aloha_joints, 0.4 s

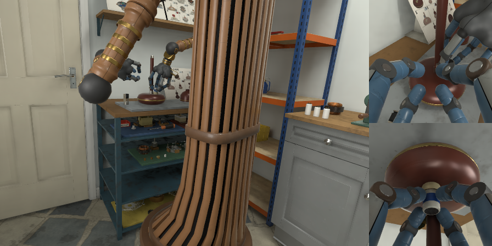R joints 53 87 -119 135 43 -66 36, 551 -161 975, 38 10 -92, 46 84 28, 29, tips 0 -23 178, 24 0 179, 0 26 178, -23 0 178. L joints 87 32 -106 125 79 -52 91, 562 0 1067, 31 -90 -29, -60 -42 68, 29, tips 0 24 179, 25 0 179, 0 -24 179, -24 0 179. Torso joints 442. Base. Camera -639 834 1123, 66 -71 -24, -73 -69 6
[1.518, 0.559, -1.853, 2.175, 1.374, -0.900, 1.587, 0.15, 0.000, 0.024, 0.179, 0.025, 0.000, 0.179, 0.000, -0.024, 0.179, -0.024, 0.000, 0.179, 0.925, 1.521, -2.073, 2.357, 0.742, -1.158, 0.629, 0.15, 0.000, -0.023, 0.178, 0.024, 0.000, 0.179, 0.000, 0.026, 0.178, -0.023, 0.000, 0.178, 0.442, 0.000, 0.000, 0.000]

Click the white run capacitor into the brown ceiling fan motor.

[1.517, 0.559, -1.853, 2.174, 1.374, -0.900, 1.587, 0.15, 0.000, 0.024, 0.178, 0.026, 0.000, 0.178, 0.000, -0.024, 0.178, -0.024, 0.000, 0.179, 0.941, 1.614, -1.964, 2.378, 0.952, -1.208, 0.651, 0.16, 0.000, -0.025, 0.178, 0.024, 0.000, 0.179, 0.000, 0.026, 0.178, -0.024, 0.000, 0.178, 0.442, 0.000, 0.000, 0.000]
